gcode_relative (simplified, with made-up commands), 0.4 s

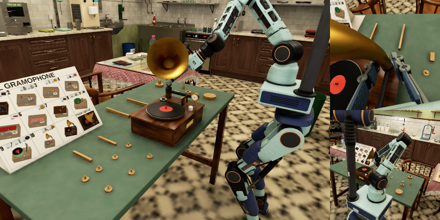R 514 282 192, 66 30 -69, 40 -91 -1, 34. Base. Camera -4 1244 530, 45 -79 -42, -86 -50 3

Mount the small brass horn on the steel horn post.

G91 G1 X-2.6 Y-1.4 Z2.5 A0.0 B0.0 C0.0 S46.4
